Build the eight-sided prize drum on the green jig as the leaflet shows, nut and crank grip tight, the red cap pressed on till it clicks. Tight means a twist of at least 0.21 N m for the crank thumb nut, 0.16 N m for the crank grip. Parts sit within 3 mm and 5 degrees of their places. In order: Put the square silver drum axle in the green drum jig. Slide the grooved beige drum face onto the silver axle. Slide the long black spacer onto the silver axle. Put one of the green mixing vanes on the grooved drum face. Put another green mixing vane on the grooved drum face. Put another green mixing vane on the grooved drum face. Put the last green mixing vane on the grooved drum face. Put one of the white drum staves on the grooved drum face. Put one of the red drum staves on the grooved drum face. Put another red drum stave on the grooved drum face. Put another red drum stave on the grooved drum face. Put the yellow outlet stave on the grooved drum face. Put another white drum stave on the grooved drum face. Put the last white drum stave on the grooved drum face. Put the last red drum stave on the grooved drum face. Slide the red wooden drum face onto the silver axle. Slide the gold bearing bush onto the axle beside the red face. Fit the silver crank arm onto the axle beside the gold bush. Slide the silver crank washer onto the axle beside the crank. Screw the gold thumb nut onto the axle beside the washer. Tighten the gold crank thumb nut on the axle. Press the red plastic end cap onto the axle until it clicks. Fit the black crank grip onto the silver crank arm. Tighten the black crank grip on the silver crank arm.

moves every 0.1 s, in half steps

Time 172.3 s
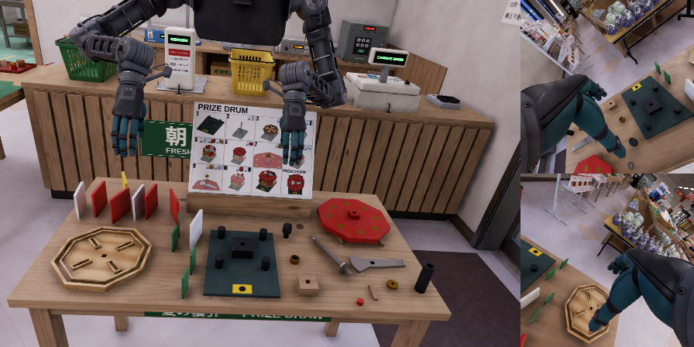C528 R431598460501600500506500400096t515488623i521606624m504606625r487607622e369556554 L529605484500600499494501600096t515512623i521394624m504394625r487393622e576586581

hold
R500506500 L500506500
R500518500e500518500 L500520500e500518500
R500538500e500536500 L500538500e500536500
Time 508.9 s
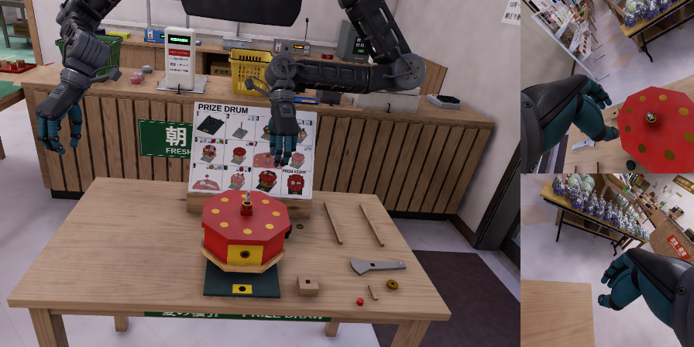C528 R396595442500600499456500410022t515529624i524566626m507565625r490541566e365540546 L521600463499600501474499597049t515485625i524422626m507421626r490460566e604548507

Lt500501500
L499504495501502498500
L497510489504506498500e495504501
L495516481506510497500e492508505
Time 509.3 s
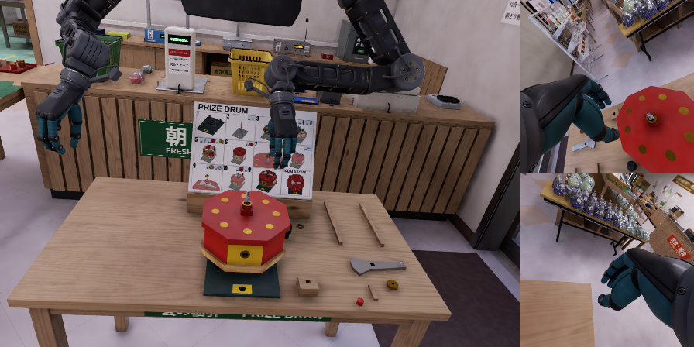C528 R396595442500600499456500410022t515529624i524566626m507565625r490541566e365540546 L520601462500600502477498597050t515486625i523421626m506421626r490459566e604548507

L495524474508512498500e488512509
L494528466511514497500e485516510
L497534459511518497500e482518510
L499538451513522498500e479520513
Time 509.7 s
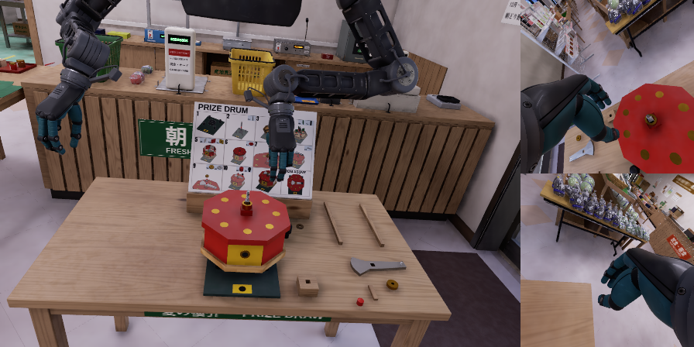C528 R396596442500600499456500410022t515529624i524566626m507565625r490541566e365540546 L520607454503599510487491599050t515486625i523421626m506421626r490459566e600551509

L503542444514522499500e475522515
L508544440515522502500e470522519
L517546436513522505500e471524522
L527548435511522509500e470524527
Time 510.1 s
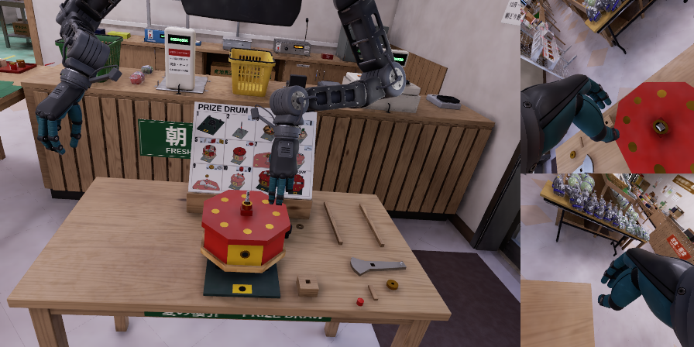C528 R396596442500600499456500410022t515529624i524566626m507565625r490541566e365540546 L522616442504598520503480598050t515486625i523421626m506421626r490459566e595556512

L539550434508520514500e468524530
L550552434504518516500e466520534
L565556441500514516500e465520535
L579558449495510516500e464518537
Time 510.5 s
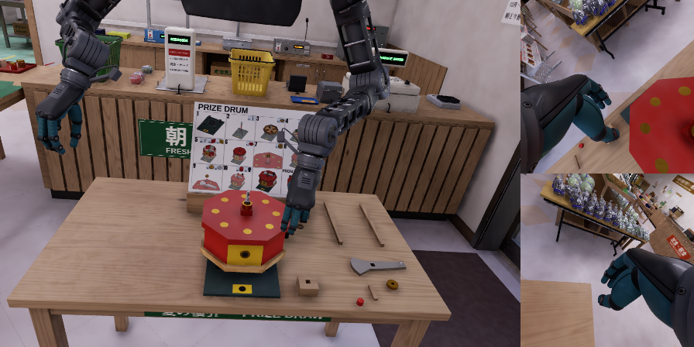C528 R396595442500600499456500410022t515529624i524566626m507565625r490541566e365540546 L533627430496597523517478596050t515486625i523421626m506420626r490459566e588560518

L592562459491504516500e463518539
L605566471487498513500e464516541
L617570487485494510500e464514541
L624572506483490506500e465510544
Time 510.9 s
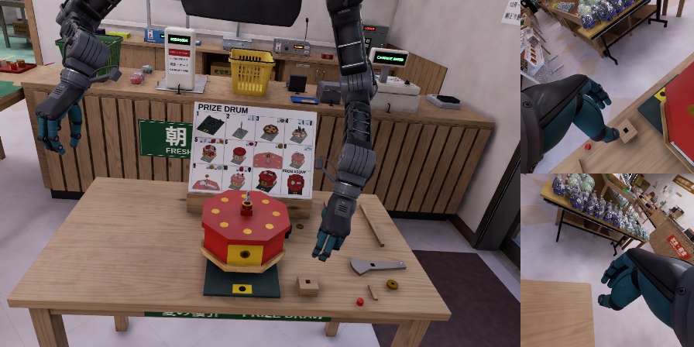C528 R396595442501600499456500410022t515529624i524566626m507565625r490541566e365540546 L554640425486598515518488598050t515486625i523421626m506420626r490459566e581564525

L627570524481486501500e466508543
L629570541484482495500e467506541
L625570555487480490500e466504538
L618566567491478488500e468504535
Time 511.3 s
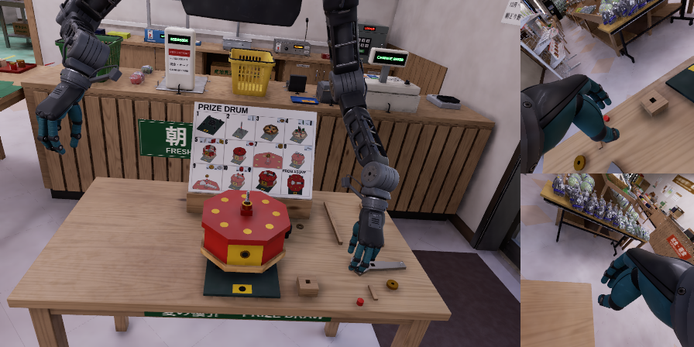C528 R396595442501600499456500410022t515529624i524566626m507565625r490541566e365540546 L580655433488599503505498600050t515486625i523421626m506420626r490459566e574565533

L606560576494478487500e472502532
L593552578496480486500e477500528
L578544573498484487500e480500523
L560534563500486488500e482500519
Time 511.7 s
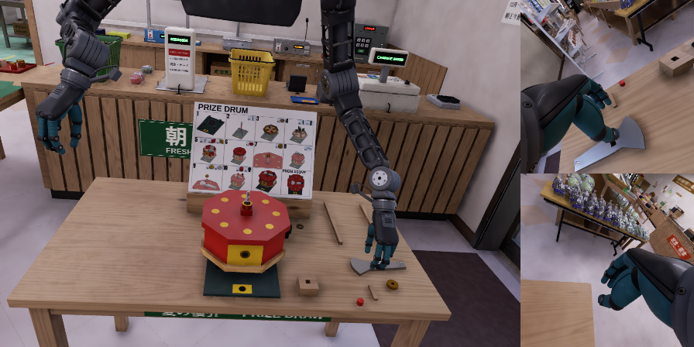C528 R396596442501600499456500410022t515529624i524566626m507565625r490541566e365540546 L598665448496600499492501600050t515486625i523421626m506420626r490459566e570565539

L544524551502490489500e486500515
L526516534500494493500e489498510
L511508516500496496500e494500503
L505502503e497500501
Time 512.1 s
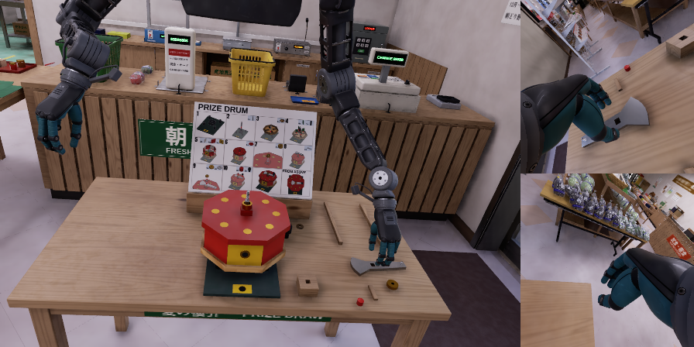C528 R396595442500600499456500410022t515529624i524566626m507565625r490541566e365540546 L603668454500600499487501599050t515486625i523421626m506420626r490459566e568565541

hold
hold
hold
L497512498
L498524499e518500485
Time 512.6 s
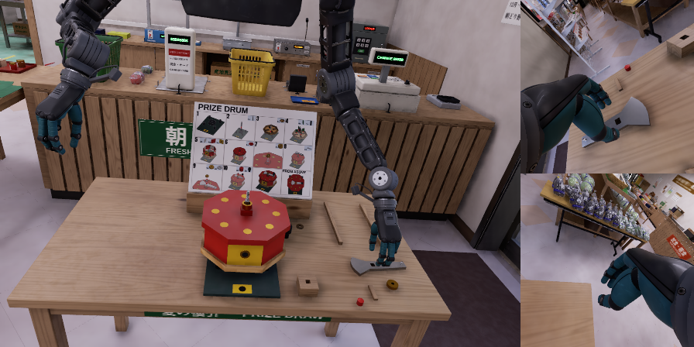C528 R396595442501600499456500410022t515529624i524566626m507565625r490541566e365540546 L603668454500600500487500599050t515486625i523421626m506420626r490459566e568565541

L498536499
L502538501
L500536500
L500528500
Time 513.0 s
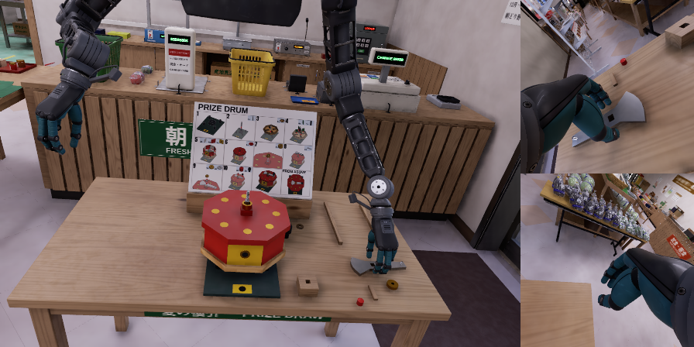C528 R396595442500600499456500410022t515529624i524566626m507565625r490541566e365540546 L603676454500600500487501599050t515486625i523421626m506420626r490459566e572565535

L502516501
hold
Li500499500
Li500498500
hold
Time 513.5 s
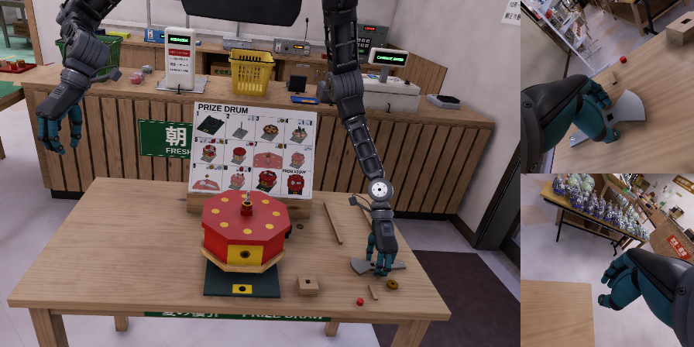C528 R396596442501600499456500410022t515529624i524566626m507565625r490541566e365540546 L604677453500600499487501599051t516487625i524422625m506421625r490459566e573565534

Lt499494500i500505500m500505500
hold
hold
Li500505500m500505500
Li500505500m500505500
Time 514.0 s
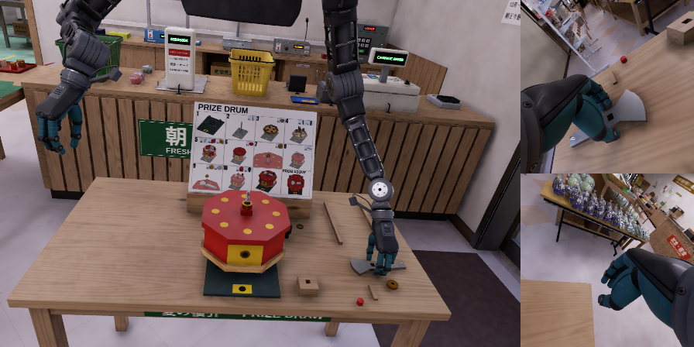C528 R396596442501600499456500410022t515529624i524566626m507565625r490541566e365540546 L604677453500600499487501599046t516486625i524424626m506427625r490459566e573565534

Lt499499500i500506500m500505500
Lm500505500
Li499506499m500505500
Li499507499m500505500
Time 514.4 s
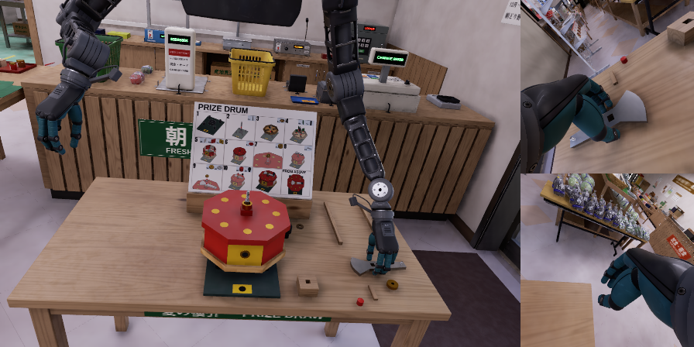C528 R396595442501600499456500410022t515529624i524566626m507565625r490541566e365540546 L604677453500600499487501599041t516487625i524427626m506433625r490459566e573565534

Lm500505500
L496504507i500504501m500499500
L496502507i500503501m500499500
Li500504500
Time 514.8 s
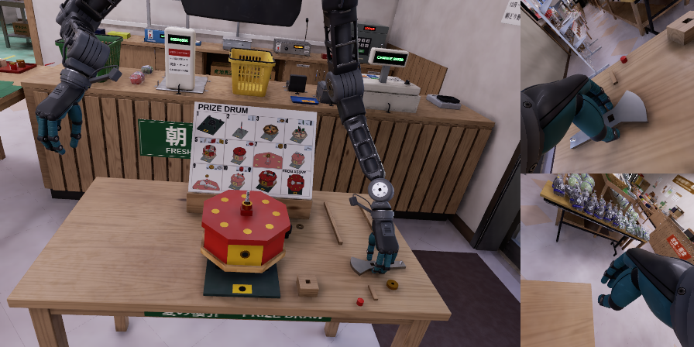C528 R396596442501600499456500410022t515529624i524566626m507565625r490541566e365540546 L604677453501600499487501599037t515486625i524433626m506435625r490459566e573565534

Li500507500
Li500507500
Lt500492499i500503499m500502499
Lt501481497i499506497m500507498r500500498
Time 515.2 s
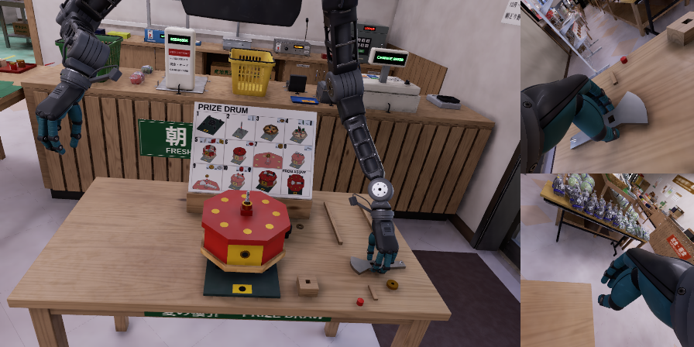C528 R396595442501600499456500410022t515529624i524566626m507565625r490541566e365540546 L604677453501600499487501599033t515484625i524438626m506435625r490459566e573565534

Lt502474494i498509496m499511496r500500497
Lt501484497i499509497m500507498
Lt502483497i499511497m500508497r500500497
Lr500500497
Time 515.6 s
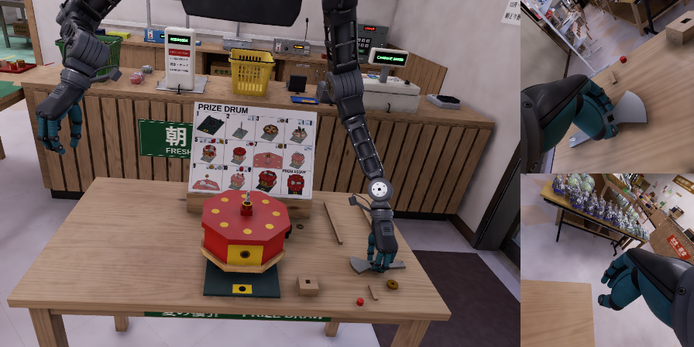C528 R396595442501600499456500410022t515529624i524566626m507565625r490541566e365540546 L604677454501600499487501599027t515479624i524438625m507437625r490459563e573565534

L497500501
L496498502i498510497r500500497
L497494501
L500490500
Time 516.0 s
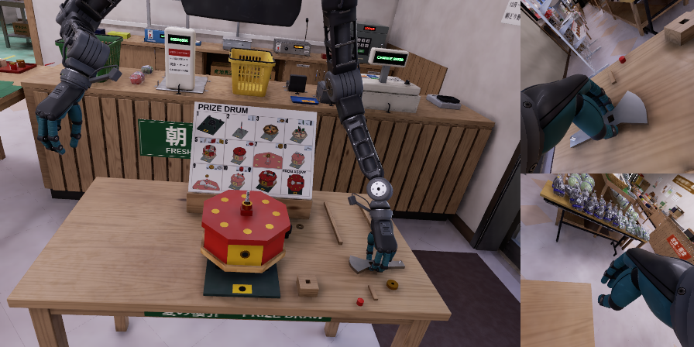C528 R396595442500600499456500410022t515529624i524566626m507565625r490541566e365540546 L603677454500600500487500599027t515480624i524438625m507437625r490459559e572565535

L502488497r500499498
L501490498
hold
L499498502i499505498r500499499
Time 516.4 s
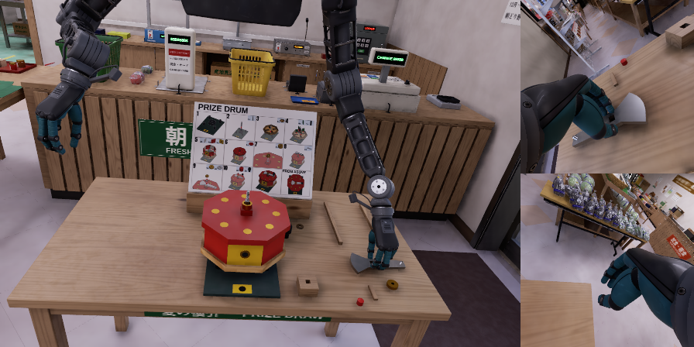C528 R396595442501600499456500410022t515529624i524566626m507565625r490541566e365540546 L603675454500600499487501599023t515478624i523442624m507439624r490458557e572565536

hold
L500500500
Lm499508496r499499499
hold
L500502500
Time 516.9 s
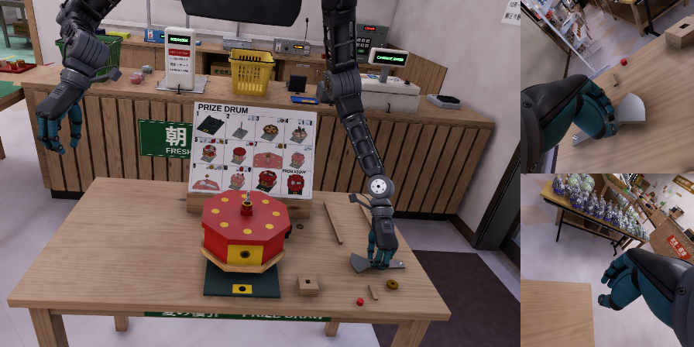C528 R396595442500600499456500410022t515529624i524566626m507565625r490541566e365540546 L603675454500600499487501599023t515477624i523441624m506438625r489457556e572565536

L502504501
L502506501
L502506501t501488498i500504499m500506498
L502506501t500496499i500501500m500502500
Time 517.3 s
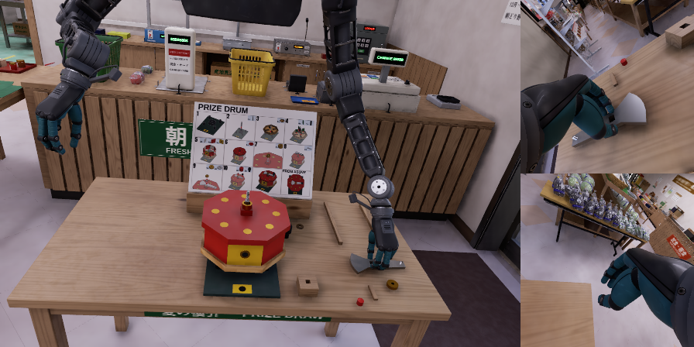C528 R396595442500600499456500410022t515529624i524566626m507565625r490541566e365540546 L603675454500600499487501599023t515478625i523442624m506439624r489457556e572565536

Lt500501500i500498501m500498501
Lt500502499i500496500m500496500
Lt500509500i501485501m500486501r500501502
Lt500513500i501477501m500484501r500501505
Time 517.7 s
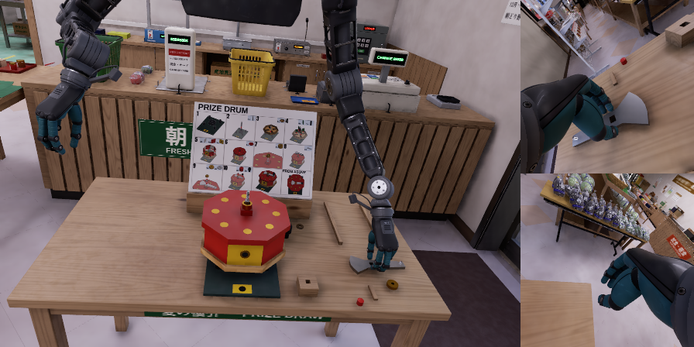C528 R396596442501600499456500410022t515529624i524566626m507565625r490541566e365540546 L603675454500600499487501599037t515483624i524433625m507430625r489457557e572565536

Lt500507500i500479500
Lt500501500i500491500m500494500r501501505
Lt500497500i500499500r501501505
Li500502501
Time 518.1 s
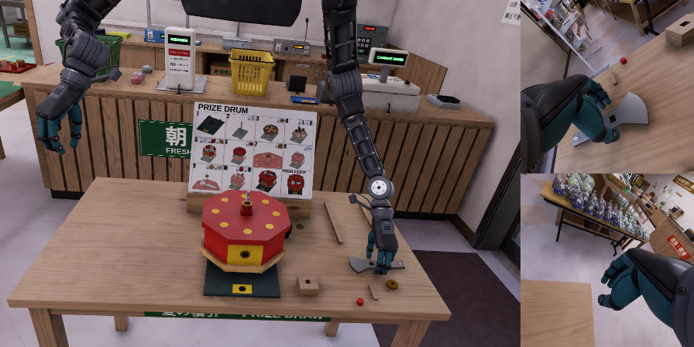C528 R396595442501600499456500410022t515529624i524566626m507565625r490541566e365540546 L603676454500600500487501599051t515487624i524420625m507421625r490459564e572565536

L498498499r500501503
L499486502
L498474503
L501468505r500500501
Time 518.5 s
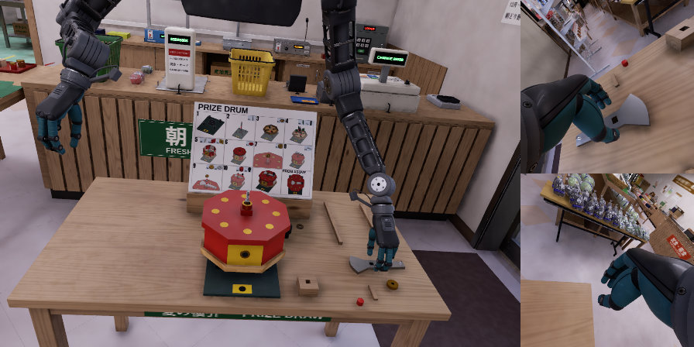C528 R396595442501600499456500410022t515529624i524566626m507565625r490541566e365540546 L603673454501600500487501599050t515486624i524420626m507421625r490460565e571565538

L501468503e500492528
L501478503
hold
hold
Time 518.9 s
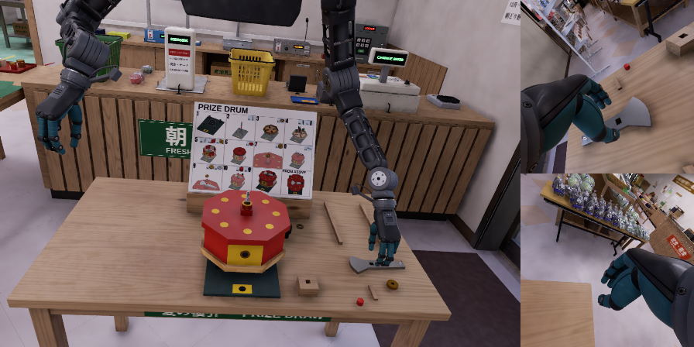C528 R396595442500600499456500410022t515529624i524566626m507565625r490541566e365540546 L603668455500600500487500599050t515486624i524420626m507421625r490460566e571564542

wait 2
Li500499500
Lt500506501i498492501m499511495
Lt500515501i495483501m498526480
Lt500522499i494478498m499532462
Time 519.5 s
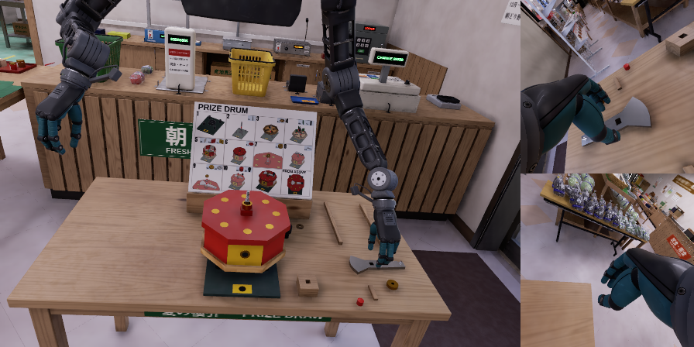C528 R396595442500600499456500410022t515529624i524566626m507565625r490541566e365540546 L603669455501600500487500599055t515493625i522411627m505434618r490460566e571564542

Lt500520498i494483497m501522458
Lm501509471
Li498497499
Lm500501496
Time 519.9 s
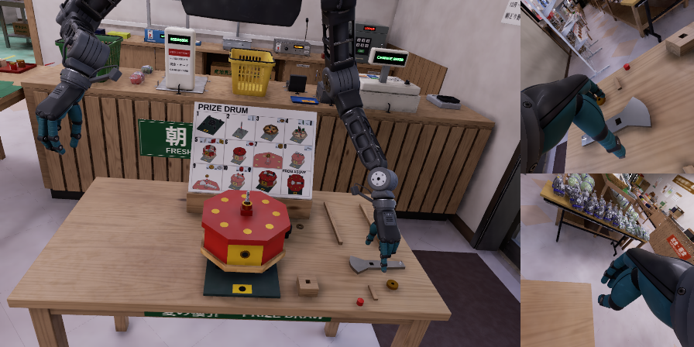C528 R396595442500600499456500410022t515529624i524566626m507565625r490541566e365540546 L603668455501600500487500599072t515512623i516394624m506456576r490460566e571564542

hold
L500498500499500502500t500485501i499511501
L502492501500502504500t500483500i499516500
L502494501499502509500t500485497i500515496
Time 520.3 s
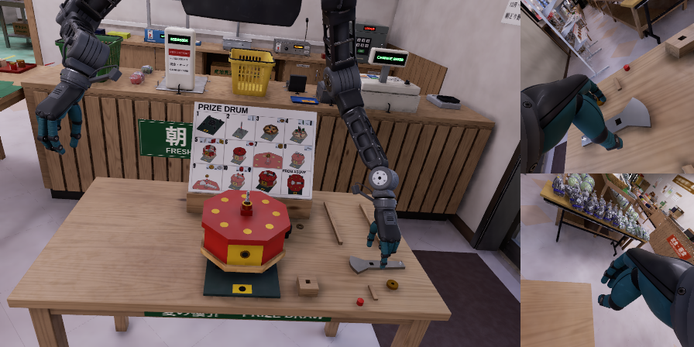C528 R396595442500600499456500410022t515529624i524566626m507565625r490541566e365540546 L603668455499600499488500599050t515498624i515409624m506457575r490460566e572563542

L503506502498502511500t500490492i500514486
L503520502499504513500t501489484i501512484
L505526503499504513500t501491486i501507490
L506524501498502511500t500496491i501503495
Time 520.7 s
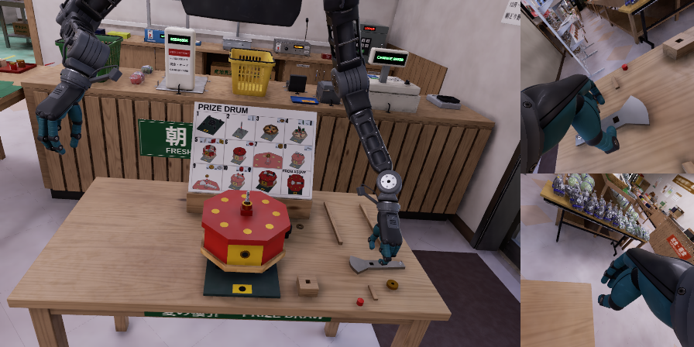C528 R396595442501600499456500410022t515529624i524566626m507565625r490541566e365540546 L604671455490599499490500599030t516485608i516422609m506457575r490460566e577562539

L502524501499502509500t499500500i500499500e507504469
L500520500t500497501i501503498m500500498r500500498e505504475
Lt500498499m500500499r500500499
L500502500499500502500t501494498i501506498m500500498r500500498
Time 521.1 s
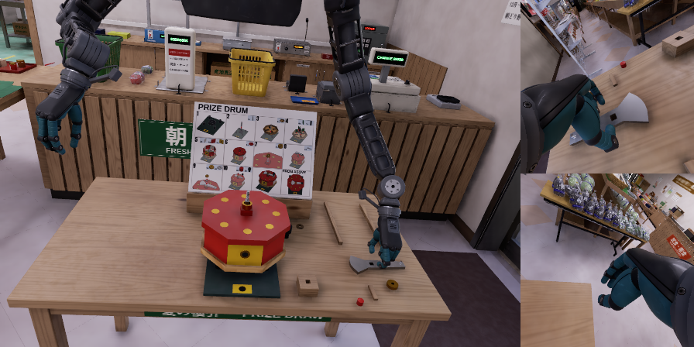C528 R396596442500600499456500410022t515529624i524566626m507565625r490541566e365540546 L604674455487599498491500600026t516483608i517425607m506457573r490460565e578563534

Lt500501500i500501500m500500501r500500501
L500500500t500501499i499497501
Li499496501
L500502500
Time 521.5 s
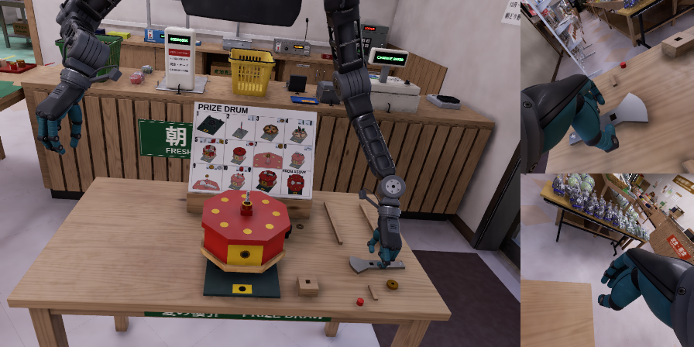C528 R396595442500600499456500410022t515529624i524566626m507565625r490541566e365540546 L604674455486599498491501600028t516483607i516424608m506457574r490460566e578563534

L501508498
L499516497
L498526499
L500530500
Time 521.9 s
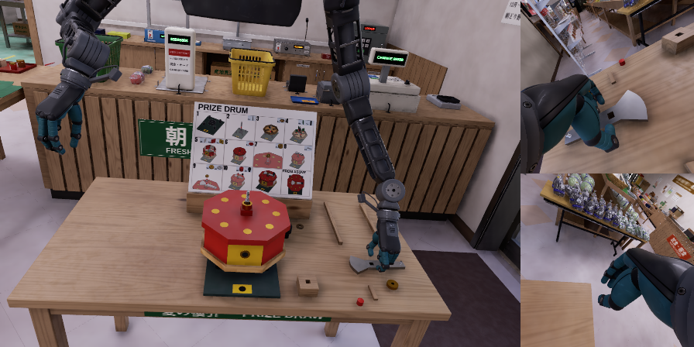C528 R396595442500600499456500410022t515529624i524566626m507565625r490541566e365540546 L604677455486599498491501600028t516483606i516423608m506457574r490460566e577564530

L501526498
L500520500
L500512500
L499506502
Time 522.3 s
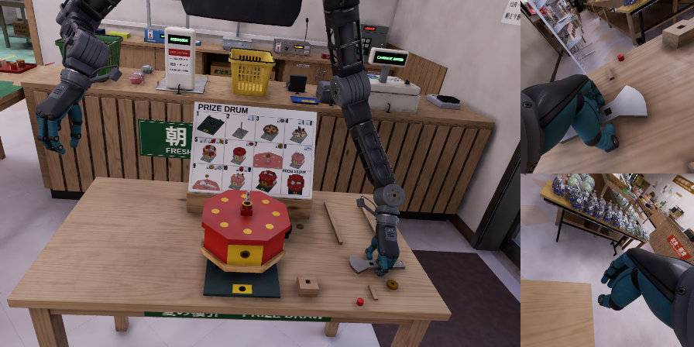C528 R396595442500600499456500410022t515529624i524566626m507565625r490541566e365540546 L604681455486599498491501600028t516483606i516423608m506457574r490460566e575565525

Lt501495500i501505500
Lt500495500
Li500505500
Lt500497500i500505500
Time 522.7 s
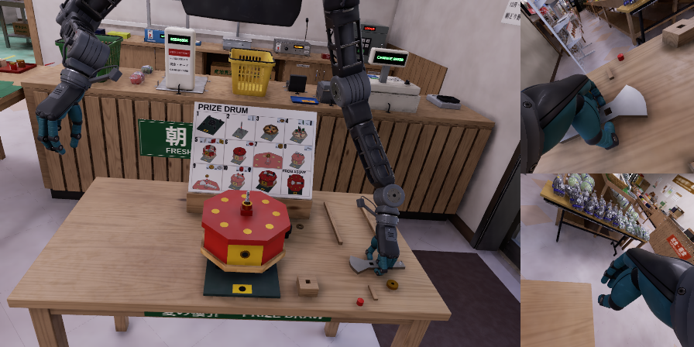C528 R396596442501600499456500410022t515529624i524566626m507565625r490541566e365540546 L604682455486599498491501600021t517479606i517429608m506457574r490460566e575565524

Li500505500
Li500505500
Lt500503500i501505500
Lt500501500i500501500
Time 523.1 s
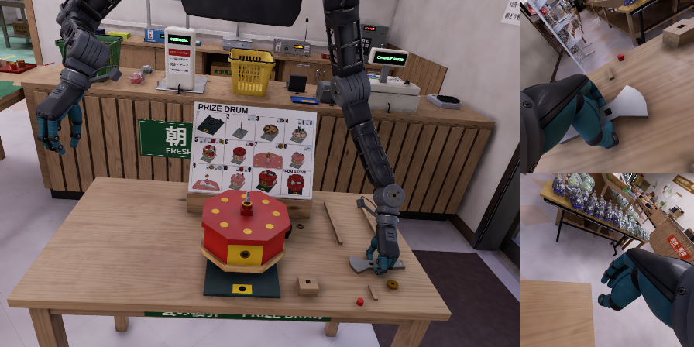C528 R396595442501600499456500410022t515529624i524566626m507565625r490541566e365540546 L604682455486599498491501600019t517479606i517434608m506457574r490460566e575566524

Lt500497500i500502499m500500499r500500499
Lt500494499i500503498m500500497r500500497
Lt500493499i501506498
Lt500494498i501507497m500500497r500500497
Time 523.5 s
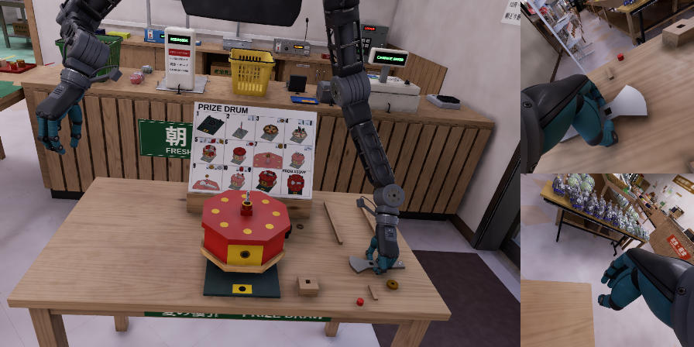C528 R396595442501600499456500410022t515529624i524566626m507565625r490541566e365540546 L604682455486599498491501600016t517476606i517433607m506457571r490459563e575566524

L498500499t500493498i501509497m501500497r500500497
L498496499m501500497
L498492499m500500497r500500497
L501488498i502509496m500500497
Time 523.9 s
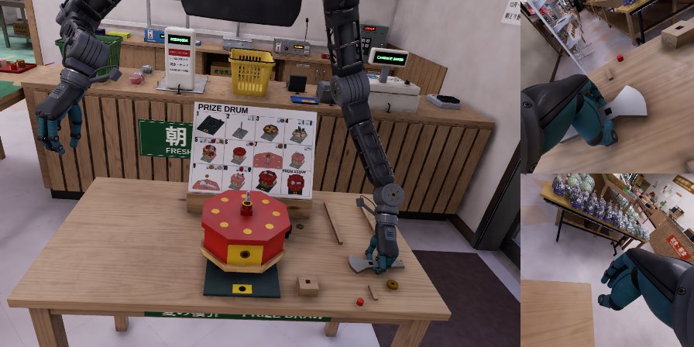C528 R396595442500600499456500410022t515529624i524566626m507565625r490541566e365540546 L604681455486599498491501600016t517475607i517433608m507457568r490459560e575565526

L503488499t500495498i501508497m500500497r500499497
L503488499t500497499i501506498m500500497
L500490500t500498499i501505498m500499498
Li501506497r500499499
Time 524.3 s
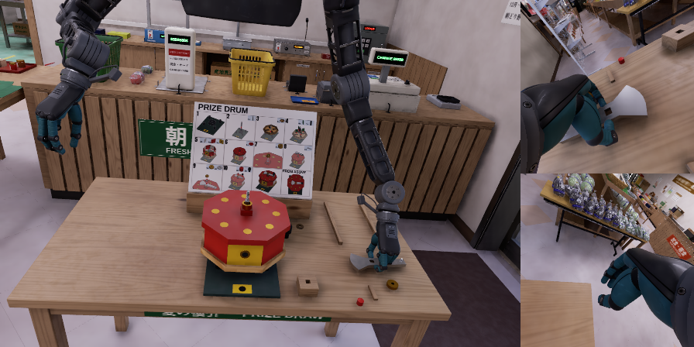C528 R396595442501600499456500410022t515529624i524566626m507565625r490541566e365540546 L604679455486599498491501600016t517475607i517433608m506456564r490458557e576565528

Lt500496498i501507497m500499499
Li501508497m500499499r500499499
Lt500495497
Lt500493497i502509496
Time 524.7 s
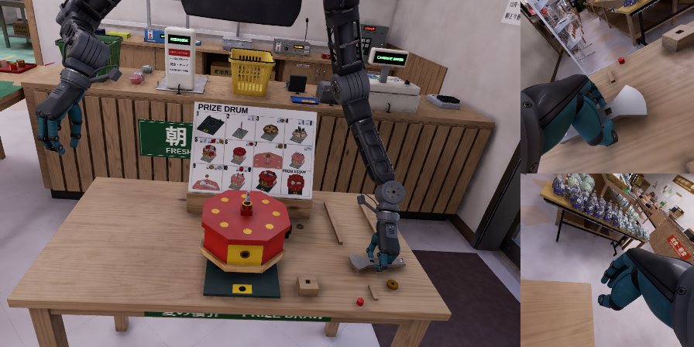C528 R396595442500600499456500410022t515529624i524566626m507565625r490541566e365540546 L604679455486599498491501600016t517475607i517433608m506455563r490457556e576565529

L501492498
L501482498
L502474501
L502472501
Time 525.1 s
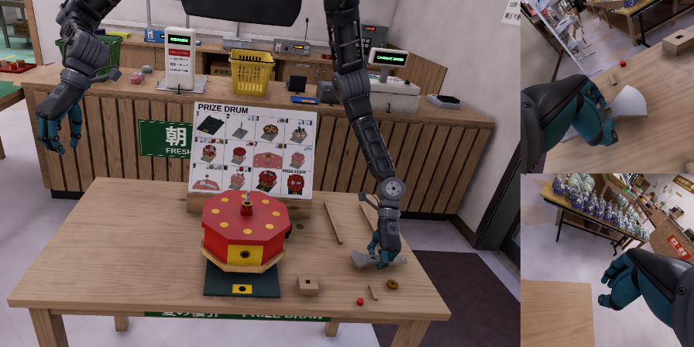C528 R396595442501600499456500410022t515529624i524566626m507565625r490541566e365540546 L604675455486599498491501600016t517475607i518433608m506455563r490457556e577564532

L500474500
L498476499
L500484500
hold
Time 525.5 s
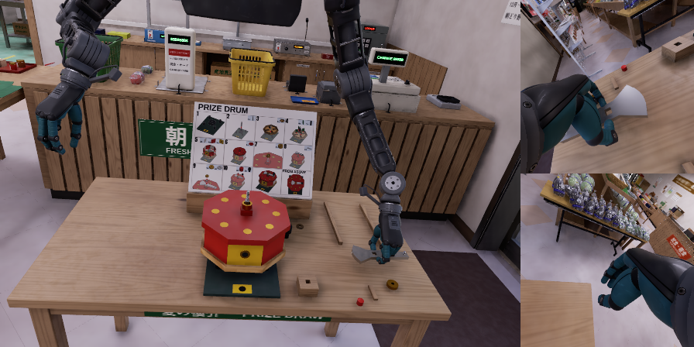C528 R396595442501600499456500410022t515529624i524566626m507565625r490541566e365540546 L604671455486599498491501600016t517475607i518433608m506455563r490457556e579562537

hold
hold
L500488500
L500474500
L500450500
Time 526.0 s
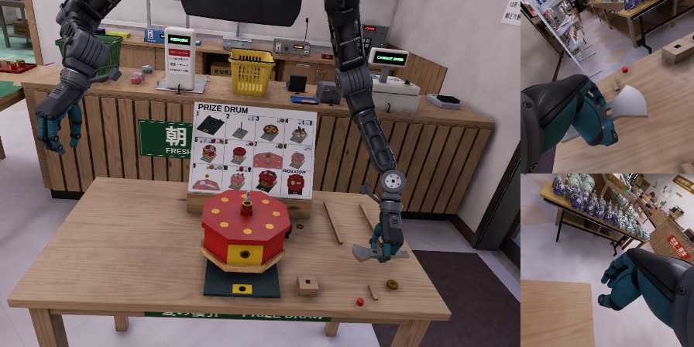C528 R396595442500600499456500410022t515529624i524566626m507565625r490541566e365540546 L604669455486599498491501600016t517475607i518433608m506455563r490457556e580561539

L498432499
L493420500
L488420500
L487428499500502500500
